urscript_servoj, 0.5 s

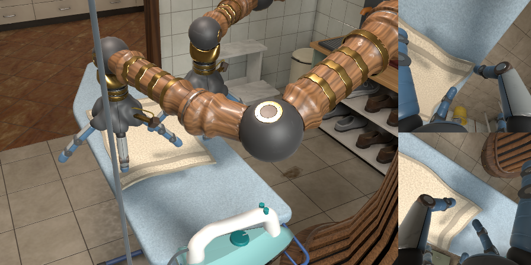R joints -3 70 -86 87 68 -95 -33, 559 222 966, 3 -5 -100, -52 85 -5, 64, tips 0 -42 179, 146 0 157, 0 42 179, -146 0 157. L joints 61 68 -84 91 69 -93 -31, 711 421 966, 2 -5 -100, -53 85 -5, 65, tips 0 42 179, 146 0 157, 0 -42 179, -146 0 157. Torso joints 417. Camera 243 1227 1629, 26 -80 -54, -95 -31 1
servoj([-0.0457, 1.2246, -1.5039, 1.5270, 1.1897, -1.6635, -0.5696]) # right
rq_move(171) # right
set_thumb([0.000, -0.042, 0.179]) # right
set_index([0.146, 0.000, 0.157]) # right
set_middle([0.000, 0.042, 0.179]) # right
set_ring([-0.146, 0.000, 0.157]) # right
servoj([1.0715, 1.1815, -1.4741, 1.5855, 1.2074, -1.6230, -0.5368]) # left
rq_move(170) # left
set_thumb([0.000, 0.042, 0.179]) # left
set_index([0.146, 0.000, 0.157]) # left
set_middle([0.000, -0.042, 0.179]) # left
set_ring([-0.146, 0.000, 0.157]) # left
set_torso([0.417])

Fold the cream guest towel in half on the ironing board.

servoj([-0.1229, 1.2212, -1.5131, 1.4568, 1.1813, -1.6216, -0.5531]) # right
servoj([1.0720, 1.1655, -1.4896, 1.5726, 1.1882, -1.6029, -0.5449]) # left
